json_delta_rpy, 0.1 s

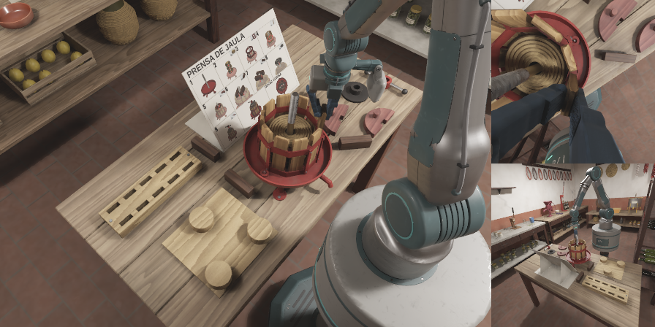R 351 -237 255, 0 0 -100, -84 -54 0, 11. Base. Camera 98 430 1029, 35 -43 -83, -79 -62 -1

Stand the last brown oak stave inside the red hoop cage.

{"arm": {"position": {"x": -0.3, "y": 0.4, "z": -4.1}, "grip": 0.00}}
